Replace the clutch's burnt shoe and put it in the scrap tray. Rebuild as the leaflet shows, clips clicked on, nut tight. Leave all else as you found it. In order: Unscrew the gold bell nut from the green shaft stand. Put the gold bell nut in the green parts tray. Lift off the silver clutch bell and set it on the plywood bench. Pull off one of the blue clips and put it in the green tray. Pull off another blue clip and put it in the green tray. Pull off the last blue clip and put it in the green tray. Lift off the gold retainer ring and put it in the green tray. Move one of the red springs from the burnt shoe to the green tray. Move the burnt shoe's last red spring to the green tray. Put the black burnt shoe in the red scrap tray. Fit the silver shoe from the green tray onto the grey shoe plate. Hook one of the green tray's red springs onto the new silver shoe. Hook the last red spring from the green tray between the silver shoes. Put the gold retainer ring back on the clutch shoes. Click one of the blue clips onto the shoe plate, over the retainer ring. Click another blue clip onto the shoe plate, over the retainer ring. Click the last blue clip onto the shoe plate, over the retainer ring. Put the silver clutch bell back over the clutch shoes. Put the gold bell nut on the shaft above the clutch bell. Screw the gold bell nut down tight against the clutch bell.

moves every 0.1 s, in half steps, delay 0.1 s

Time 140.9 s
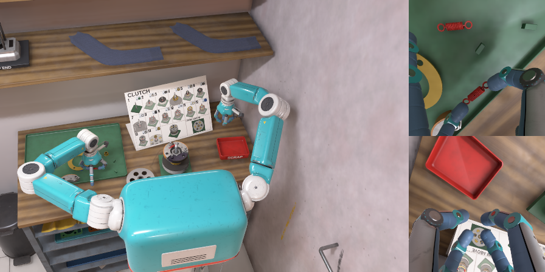C549 R556843571500600500400500498024t500479622i516500622m500516622r484500622e592761514 L406880516500600500599500510035t500525611i587500616m500476611r412500615e371812455

Rt500500501i503500501m500503501r497500501 L499522497
Ri501500500m500501500r499500500 L501512498
Rt500501500i498500500m500499500r502500500 L503508499
Rt500501500i500500501m500500501r500500501 L501504498
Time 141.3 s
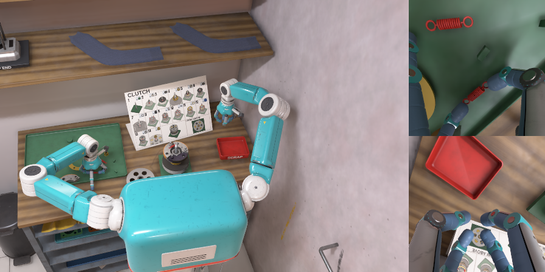C549 R556842571500600500400500498022t500480623i516500622m500516622r484500622e592761514 L405887516500600500600500510035t500525611i587500616m500476611r412500615e371815455

Rt500503499i498500499m500497499r502500499
Rt500501500i504500501m500503501r496500501
Rt500500501
R498496496 Lm500502499r501500500
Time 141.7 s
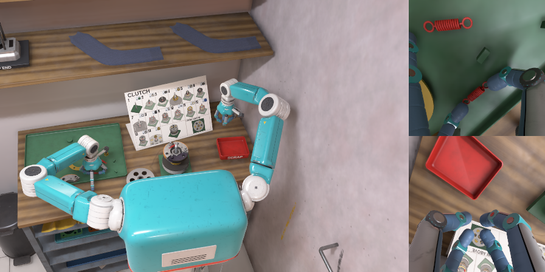C549 R556842571500600500400500498018t500482622i514500622m500514622r486500622e592760514 L405887516500600501600500510035t500525611i588500615m500476611r412500615e371816455

R482494484500494500500e506502499 Lt500499500m500501500
R463490469500486500500e508504498 Lt500501500m500499500r499500500
R447488454500480500500e506502499 Lt500503500m500498500
R433484442500476500500e492492497 Lt500504500m500496500
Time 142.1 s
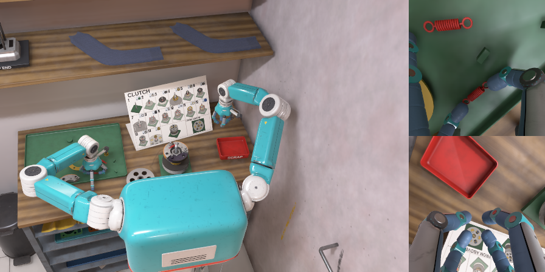C549 R552842567500600500400500493022t500482623i518500623m500517623r482500623e593761514 L405887516500600501600500510036t500525611i588500615m500476611r413500615e371816455

R422484436500472500500e474482495 Lt500505500m500495500
R419484434500472500500 L500496500i504500497m500495500r497500497
R416484431500470500500 L500490500i507500494r494500495
R419488431500470500500 L500482500i508500493r493500494
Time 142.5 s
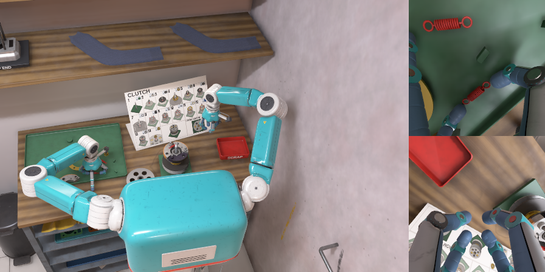C549 R536839554500600500404500473022t500482623i518500623m500517623r482500623e588758513 L405888516500600501600500510045t500530611i588500615m500472611r412500615e371816455

R419492431500472500500e448484495 L501472498r494500495
R419494431500472500500e442484494 L501466498r495500496
R417494430500470500500e439490494 L497458498500496500500i501500499
R420496432500470500500e441496495 L495454497500488500500r497500497
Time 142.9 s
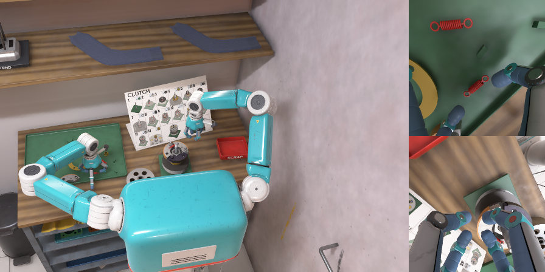C549 R517838540500600500412500453022t500482623i518500623m500517623r482500623e577754512 L406883516500600500600500510048t500531611i596500608m500470611r407500612e371814455

R424498437499472502500e442498494 L493458493500462500500r498500498
R433496442499476502500e445498493 L490464493500436500500
R447496454500482500500 L484468492500422500500r497500497
R463496469500488500500 L482474488500420500500
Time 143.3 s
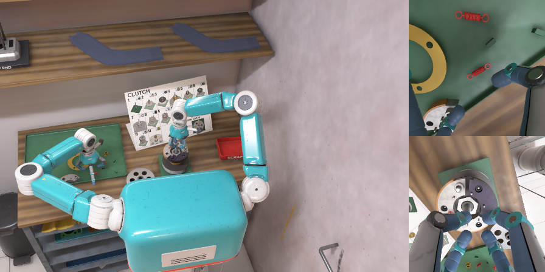C549 R501838526500600500424500435022t500482623i518500623m500517623r482500623e565754511 L404875515500600500593500536048t500531611i596500608m500470611r406500611e369810453

R482498484 L478480486500420500500
R495498492499498502500 L478482486500420500500r498500498e491482480
L475484484498420499500
L475488484498422499500
